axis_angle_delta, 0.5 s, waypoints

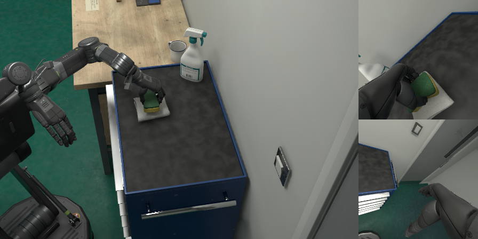R 364 59 316, 0 0 -100, 100 0 0, 96, tips 15 -12 123, 21 106 124, 4 106 125, -13 107 122, -28 104 102. L 373 517 71, 1 0 -100, -76 -65 0, 43, tips 16 -15 125, 21 -74 126, 4 -73 126, -12 -69 122, -28 -69 109. Camera 1183 -471 1377, -38 55 -74, 82 57 1

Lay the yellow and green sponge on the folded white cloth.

right position: 0.0 0.0 0.0
left position: -1.0 1.0 -2.8; rotation: 0.61 0.77 0.19 0.5; gripper: 2.8; thumb: -0.1 -0.8 -0.1; index: 0.0 0.4 -0.1; middle: 0.0 0.2 0.0; ring: 0.0 0.2 0.0; little: 0.0 0.0 0.0
